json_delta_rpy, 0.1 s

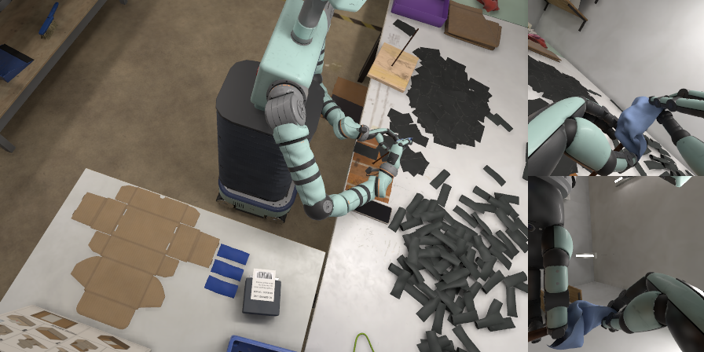R 506 -58 989, 58 81 -12, -30 35 89, 0, tips 13 35 105, 19 44 106, 3 36 105. L 482 -50 927, 85 -51 -14, -52 -85 -3, 28, tips 12 -19 105, 18 -60 105, 4 -60 105. Base. Camera 89 -830 1992, -4 42 -91, 95 29 10

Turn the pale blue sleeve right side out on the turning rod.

{"left": {"grip": 0.40, "thumb": {"thumb_x": 0.9, "thumb_y": 1.6, "thumb_z": 0.0}, "index": {"index_x": 0.0, "index_y": -1.0, "index_z": -0.3}, "middle": {"middle_x": 0.0, "middle_y": -2.1, "middle_z": -0.2}}}
